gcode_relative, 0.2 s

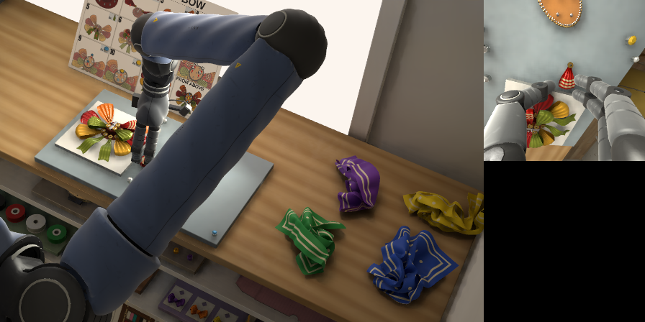R 652 -26 50, -16 3 -99, -94 -30 14, 33, tips 0 -28 177, 15 27 178, -15 26 178. Camera -436 -730 1416, 63 27 -73, 47 -88 8

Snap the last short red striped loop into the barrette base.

G91 G1 X-0.3 Y-0.3 Z-3.6 A-0.3 B-0.5 C0.0 S32.6
